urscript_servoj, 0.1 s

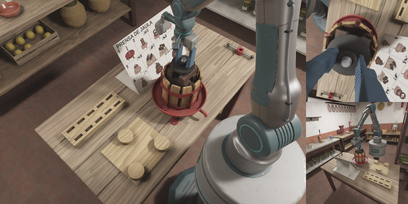R joints 25 21 118 0 41 69, 448 -192 300, 0 0 -100, 100 -6 0, 42. Torso joints 255. Base. Camera 98 430 1029, 35 -43 -83, -79 -62 -1
servoj([0.4318, 0.3600, 2.0654, 0.0038, 0.7117, 1.1960])
rq_move(136)
set_torso([0.255])
set_base([0.000, 0.000, 0.0000])

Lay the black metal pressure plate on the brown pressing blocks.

servoj([0.4299, 0.3759, 2.0701, 0.0012, 0.6940, 1.1998])
rq_move(164)
